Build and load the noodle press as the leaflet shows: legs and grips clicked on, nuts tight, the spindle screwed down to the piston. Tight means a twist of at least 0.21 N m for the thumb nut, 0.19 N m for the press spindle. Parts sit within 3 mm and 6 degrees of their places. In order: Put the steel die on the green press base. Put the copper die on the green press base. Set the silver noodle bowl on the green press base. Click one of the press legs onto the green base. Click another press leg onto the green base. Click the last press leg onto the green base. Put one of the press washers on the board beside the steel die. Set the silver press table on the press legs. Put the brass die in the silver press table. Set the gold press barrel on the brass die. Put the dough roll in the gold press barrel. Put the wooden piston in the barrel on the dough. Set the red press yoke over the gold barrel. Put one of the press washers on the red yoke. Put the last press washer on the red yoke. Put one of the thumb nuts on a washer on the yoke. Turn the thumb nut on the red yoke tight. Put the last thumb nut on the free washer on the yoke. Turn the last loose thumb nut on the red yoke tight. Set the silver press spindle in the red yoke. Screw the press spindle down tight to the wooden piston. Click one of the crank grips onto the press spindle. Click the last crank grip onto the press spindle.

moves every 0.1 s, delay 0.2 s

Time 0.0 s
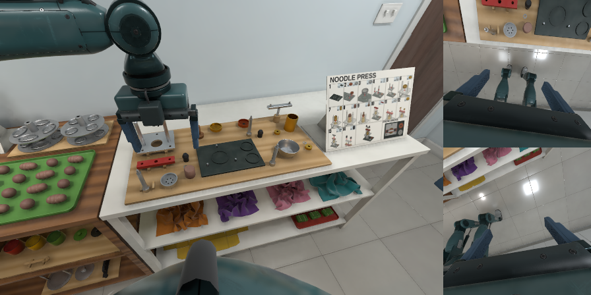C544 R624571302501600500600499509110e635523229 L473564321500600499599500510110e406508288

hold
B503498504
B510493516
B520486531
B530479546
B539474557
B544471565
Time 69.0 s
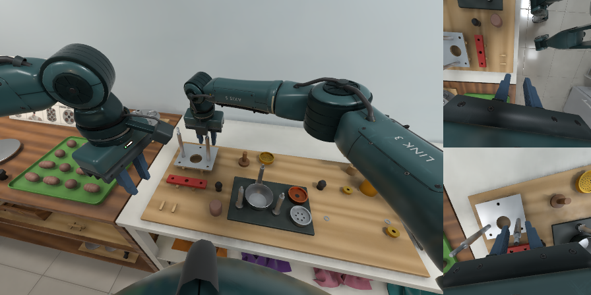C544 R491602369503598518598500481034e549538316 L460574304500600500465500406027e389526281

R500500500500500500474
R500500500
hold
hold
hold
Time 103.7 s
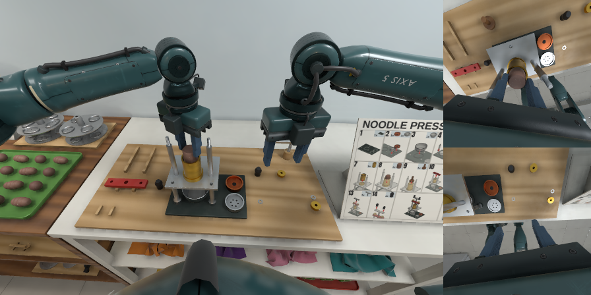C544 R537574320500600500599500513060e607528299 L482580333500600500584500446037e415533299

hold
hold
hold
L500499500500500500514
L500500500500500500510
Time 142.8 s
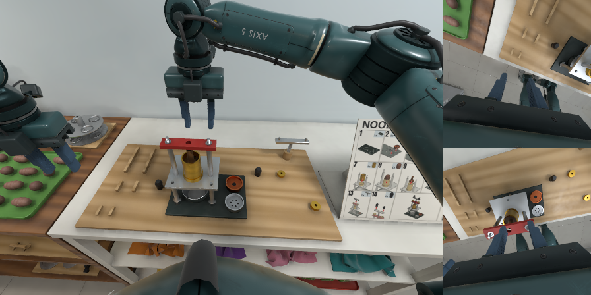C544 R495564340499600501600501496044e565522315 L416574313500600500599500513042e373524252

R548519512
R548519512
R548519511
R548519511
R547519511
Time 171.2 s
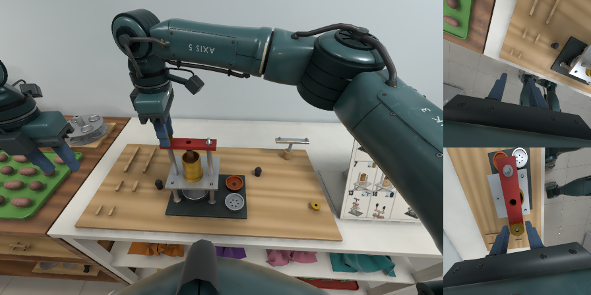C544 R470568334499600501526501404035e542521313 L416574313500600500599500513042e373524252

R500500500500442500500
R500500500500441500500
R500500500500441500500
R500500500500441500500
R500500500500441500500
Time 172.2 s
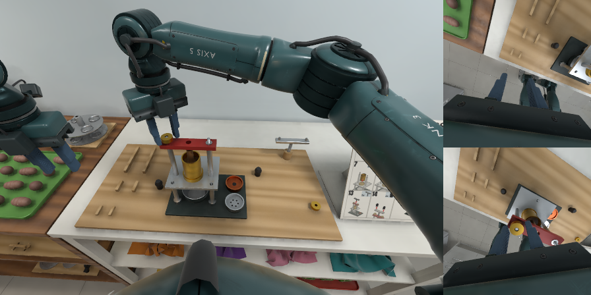C544 R470568334499600501570500572035e542524313 L416574313500600500599500513042e373524252

R500500500500519500500
R500500500500540500500
R500500500500552500500
R500500500500558500500
R500500500500559500490
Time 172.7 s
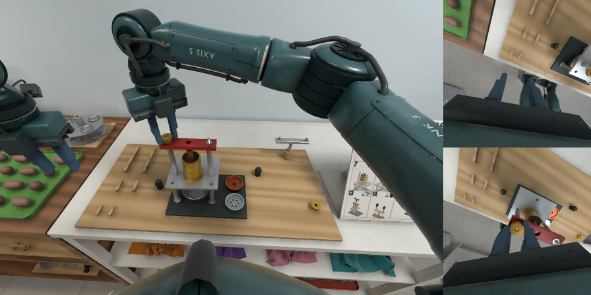C544 R470568334499600501592501539027e542524313 L416574313500600500599500513042e373524252

R500500500500559500500
R500500500500559500500e501493499
R500500500500559500500
R500500500500559500500
R500500500500558500500
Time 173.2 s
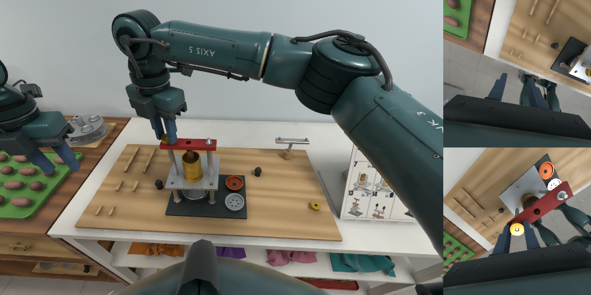C544 R470568334499600501577501436027e542522313 L416574314500600500599500513042e373524253

R500500500500558500500
R500500500500559500500
R500500500500559500500
R500500500500559500500
R500500500500558500500
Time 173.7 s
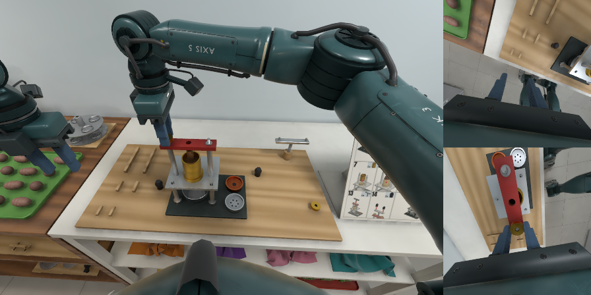C544 R470568334499600501479501402027e542520312 L416574313500600500599500513042e373524252

R500501500500559500500
R500501500500559501500
R500501500500559501500
R500501500500559500500
R500501500499558500500
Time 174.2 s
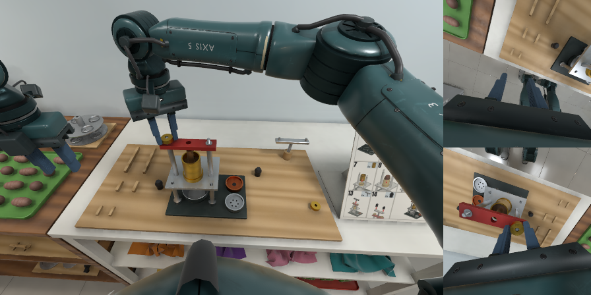C544 R470568334499600501403499474027e542517312 L416574313500600500599500513042e373524253

R500501500500558500500
R500501500500559500500
R500500500500557500500
R500500500500547500500
R501500500500535500500
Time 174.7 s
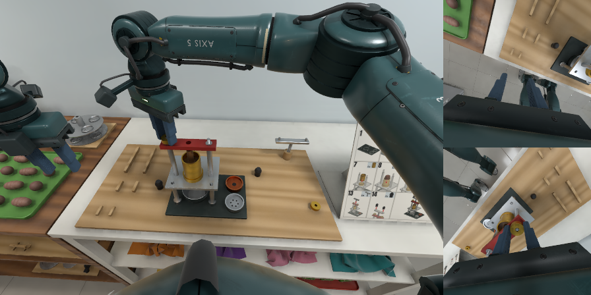C544 R470568334499600501431499572027e542514311 L416574313500600500599500513042e373524252

R501500500500519500500
R500500500500507500500
hold
hold
R500500500500524500500e499495498
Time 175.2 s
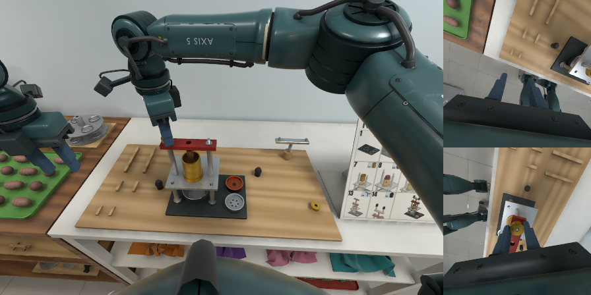C544 R470568334500600502458498591027e541513310 L416574313500600500599500513042e373524252

R500500500500544500500
R500500500500534500500
R500500500500514501500
hold
hold
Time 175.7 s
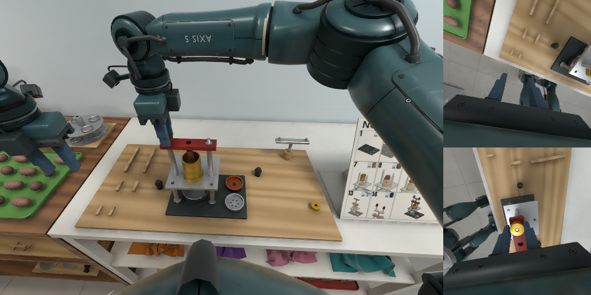C544 R470568334500600501499499600027e541511310 L416574313500600500599500513042e373524252

R500500500500488500514
R500500500500474500508
R500500500500458500500
R500500500500447499500
R500500500500443500500
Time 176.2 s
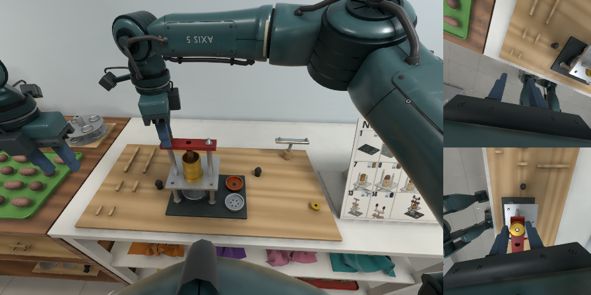C544 R470568334499600501465499594035e542512310 L416574313500600500599500513042e373524252

R500500500500444500500
R501500500500454500500
R500500500500468500479
R500501500500495500500
R500500500500517500500
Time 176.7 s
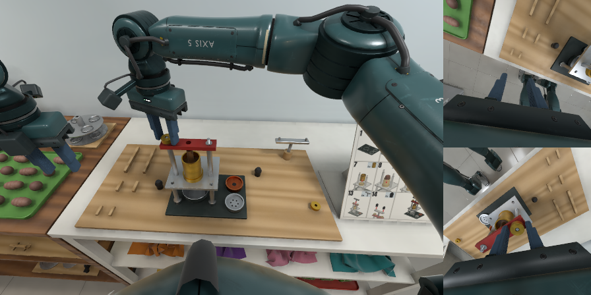C544 R470568334499600501405499532033e542515311 L416574313500600500599500513042e373524252

R500500500500518500500
hold
hold
hold
hold
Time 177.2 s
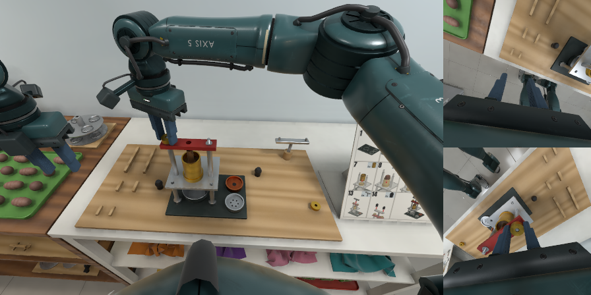C544 R470568334499600501412499548027e542515311 L416574313500600500599500513042e373524252

hold
R500500500500508500500
R500500500500513500500
R500500500500510500500
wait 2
R500500500500507500500
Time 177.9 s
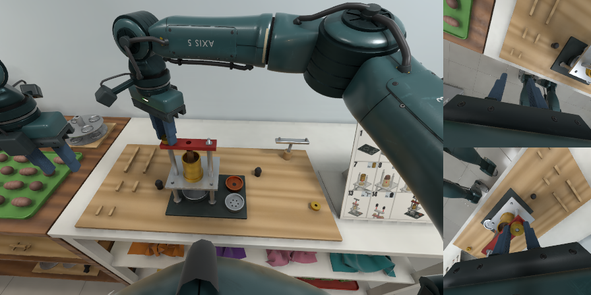C544 R470568334499600501419499558027e542515311 L416574313500600500599500513042e373524252

R500500500500513500500
R500500500500510500500
hold
hold
R501500500500507500500
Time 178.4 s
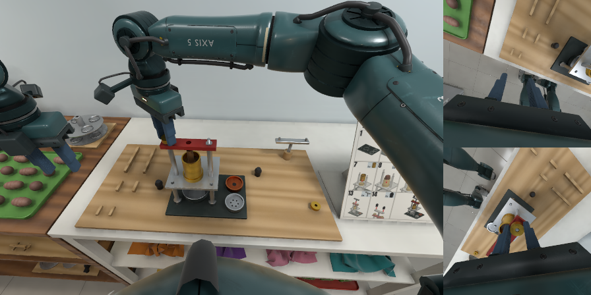C544 R470568334499600501427499568027e542514311 L416574313500600500599500513042e373524252

R501500500500513500500
R501500500500510500500
hold
hold
R500500500500508499500
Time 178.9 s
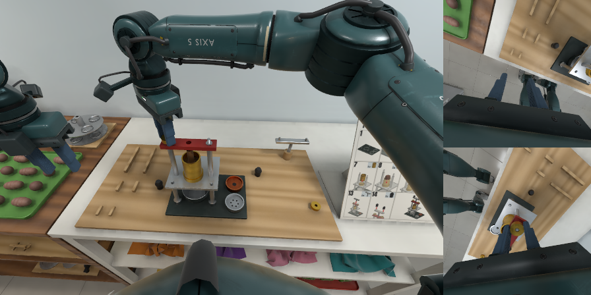C544 R470568334499600501435498576027e542514311 L416574313500600500599500513042e373524252

R500500500500513499500
R500500499500510500500
hold
hold
R500500500500507500500
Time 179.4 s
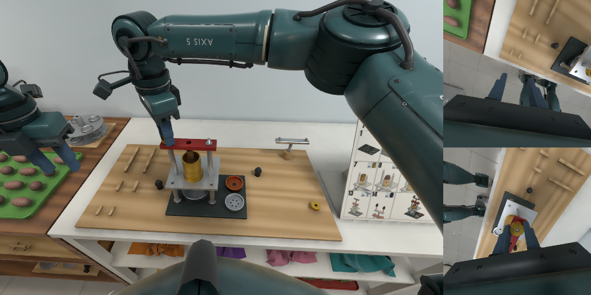C544 R470568334499600501445499583027e541513311 L416574313500600500599500513042e373524252

R500500500500513500500
R501500500500510500500
R501500500500504500500
hold
hold
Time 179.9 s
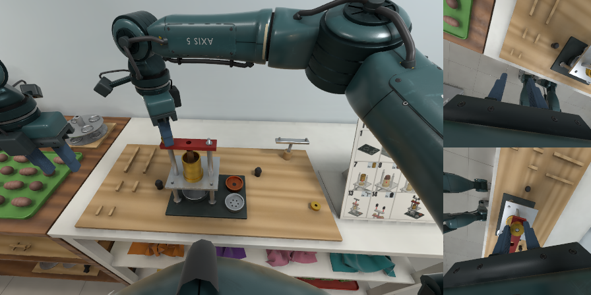C544 R470568334499600501456499590027e542513310 L416574313500600500599500513042e373524252

R500500500500507500500
R500500500500513500500
R500500499500510500500
hold
hold
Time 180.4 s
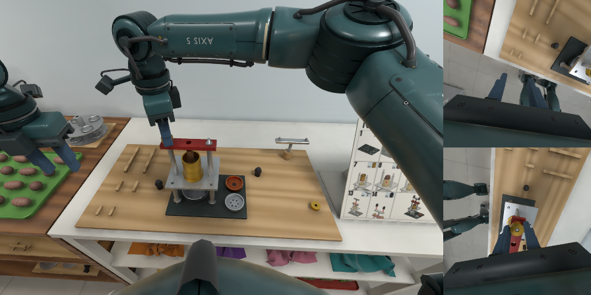C544 R470568334499600501466498594027e541512310 L416574313500600500599500513042e373524252

R500500500500523500500
R500500500500541500500
R500500500500531500500
hold
R500500499500502500500
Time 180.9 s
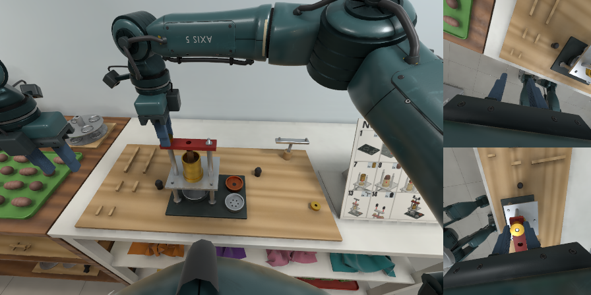C544 R470568334500600501504499600027e541511310 L416574313500600500599500513042e373524252

hold
hold
R501500499500501500514
R501500500500501500511
hold
hold
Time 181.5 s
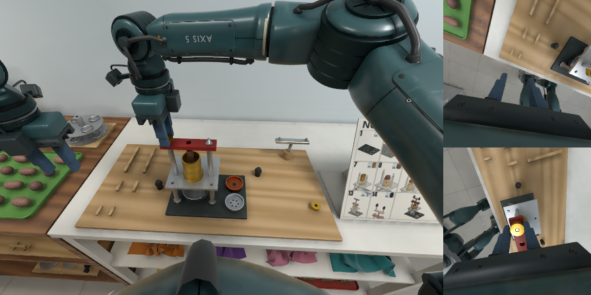C544 R470568334500600501506499600036e541511310 L416574313500600500599500513042e373524252

hold
hold
R501481499500498500500
R506464499500494500500
R521461498500484500500
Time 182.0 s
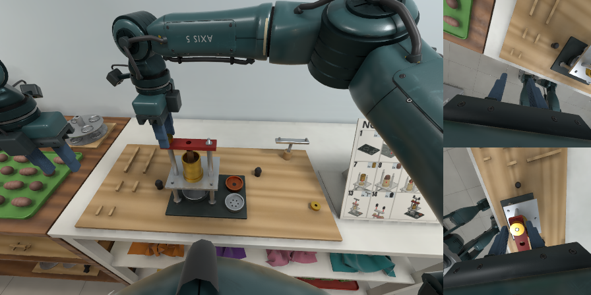C544 R470566334500600501505499600038e541509309 L416574313500600500599500513042e373524252

R536472497499472500506
R547490496499464500500
R551507495499460500500
R552517494499458500500
R552520494499458500500e553514499
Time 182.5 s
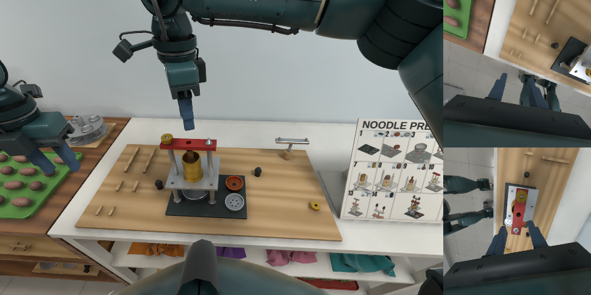C544 R489555332499600501455499589044e561506310 L416574313500600500599500513042e373524252

R552520495500459500500e551514495
R552520494500459499500
R552520494500459499500
R552520495499458499500
R552520495499458500500
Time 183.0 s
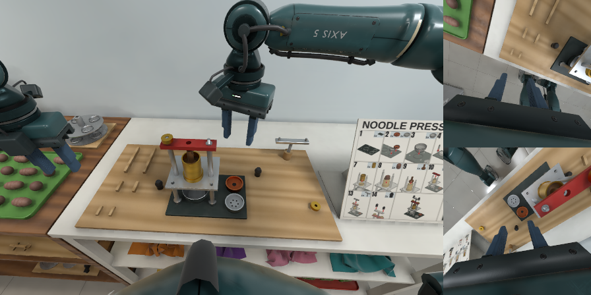C544 R515565329499600501408499539044e584513308 L416574313500600500599500513042e373524252

R552520494500459500500
R552520494500459500500
R552520495500459500500
R552520495500458500500e537515465
R551521494500458500500e533513463
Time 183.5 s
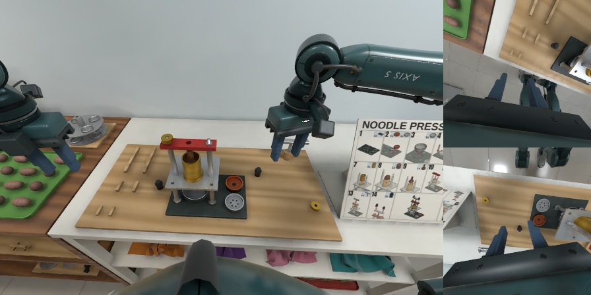C544 R543576326499600500407499464044e609524297 L416574313500600500599500513042e373524252

R548525495500461500500e527514465
R544531495500464500500e523514466
R537539496500470500500 Le500498500
R528545497500478500500
R517551498500486500500
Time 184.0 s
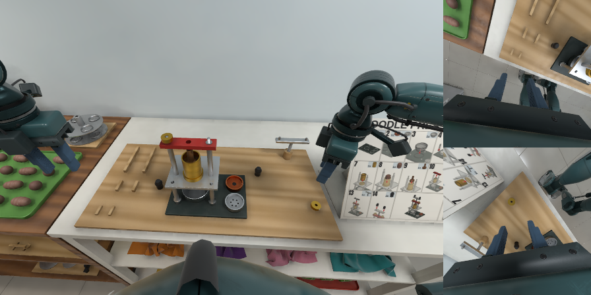C544 R570592323499600501457500410044e628533275 L416573313500600500599500513042e373524252

R508553499500493500500
R502545500
R500535500
R500519500501500500500
hold
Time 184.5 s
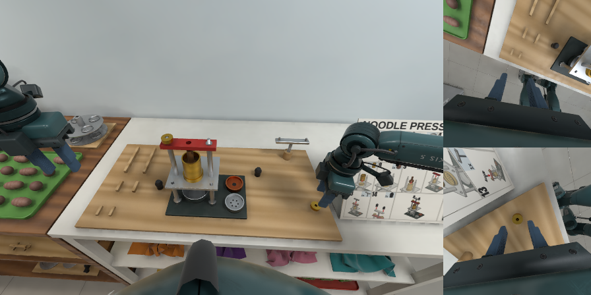C544 R575618323499600500470500405044e628540275 L416574313500600500599500513042e373524252

hold
hold
hold
hold
R500508500
R500517500500500499500
